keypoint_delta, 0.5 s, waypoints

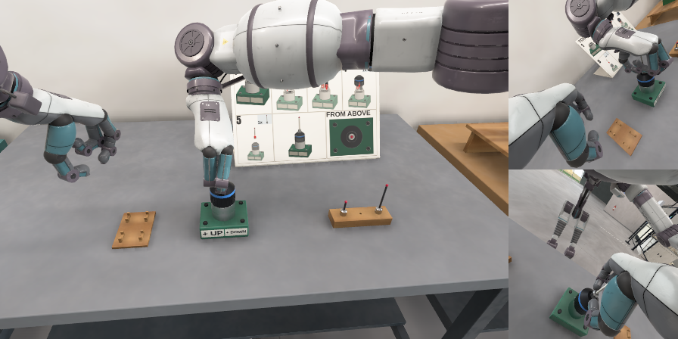R -64 376 480, -2 100 -5, 11 -5 -99, 10, tips 24 36 133, 26 80 135, 9 55 90. L -289 329 460, 0 100 0, -34 0 -94, 13, tips 24 -35 133, 26 -82 136, 9 -55 93. Camera 1343, 1 58 81, 100 -1 0

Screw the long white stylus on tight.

R497499492493500487536500531t500500500i500500500m500500502 L501499500499501499499501499t500501500m499500500
